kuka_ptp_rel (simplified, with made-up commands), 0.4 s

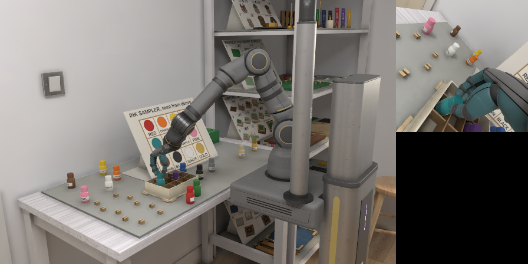R joints -31 19 21 115 -64 38 99, 398 292 93, 0 0 -100, 100 1 0, 16, tips 12 25 104, 18 53 105, 3 54 105. Torso joints 512. Base. Camera -504 1159 559, 62 -74 -25, -77 -64 -2

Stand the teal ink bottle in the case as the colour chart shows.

PTP_REL {A1 -0.75, A2 1.51, A3 -0.85, A4 0.17, A5 -2.33, A6 -0.66, A7 2.55}
GRIP(1.4)
